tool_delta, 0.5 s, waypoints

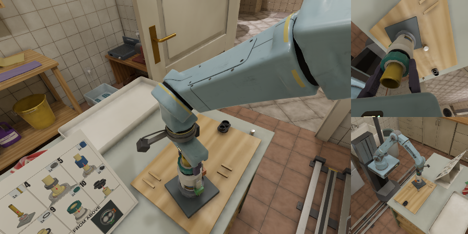R -16 400 289, -1 100 3, -52 -3 85, 54. Camera 603, -6 68 73, 100 9 0

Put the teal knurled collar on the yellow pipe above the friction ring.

R498504500503500588490
